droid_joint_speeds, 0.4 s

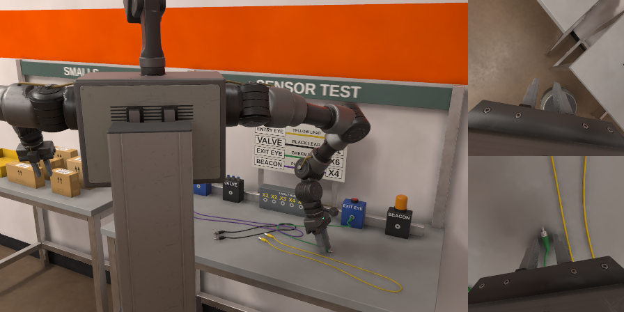R joints 63 68 -121 102 -57 -26 -103, 230 -556 15, -23 -27 -93, -75 66 -1, 28. L joints 106 75 -116 131 -64 -17 -39, 426 419 261, 34 -6 -94, -1 -100 6, 28. Torso joints 920. Base. Camera -1068 -71 760, 95 -12 -29, -12 -99 1

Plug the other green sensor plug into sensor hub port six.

[0.00, 0.00, 0.00, 0.00, 0.01, 0.00, -0.01, 1.00, 0.00, 0.00, 0.00, 0.00, 0.00, 0.00, 0.00, 0.75, 0.000, 0.000, 0.000, 0.000]
